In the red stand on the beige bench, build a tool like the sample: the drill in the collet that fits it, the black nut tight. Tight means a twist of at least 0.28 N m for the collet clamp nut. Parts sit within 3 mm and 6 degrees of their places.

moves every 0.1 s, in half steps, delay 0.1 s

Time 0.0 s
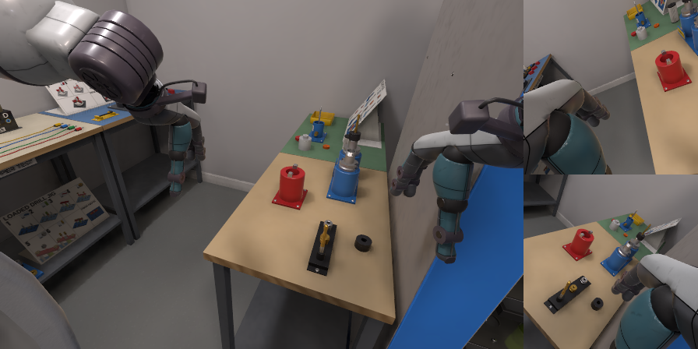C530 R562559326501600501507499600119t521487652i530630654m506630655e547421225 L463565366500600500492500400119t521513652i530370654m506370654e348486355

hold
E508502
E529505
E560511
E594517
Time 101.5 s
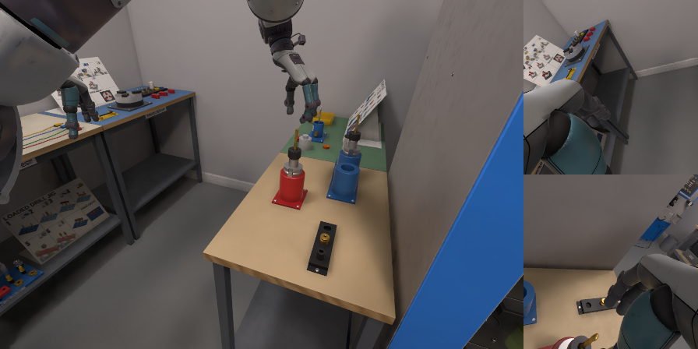C530 R528555438500600501549500413059t521518653i534598655m509598655e497447364 L372565429500600500518500402119t521513652i530370654m506370654e264486389

hold
hold
hold
hold
hold
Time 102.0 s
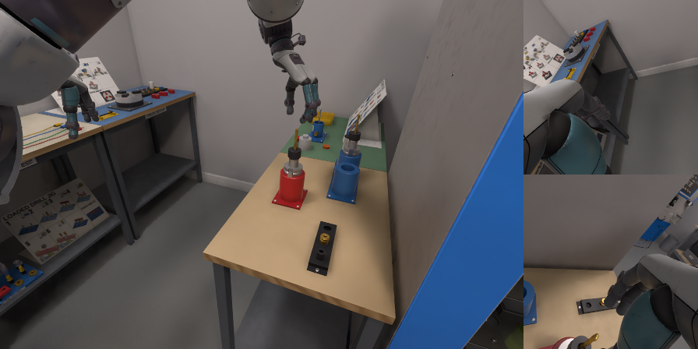C530 R529555438500600500549500413059t521518653i534598655m509598655e497447364 L372565429500600500518500402119t521513652i530370654m506370654e264486389

done
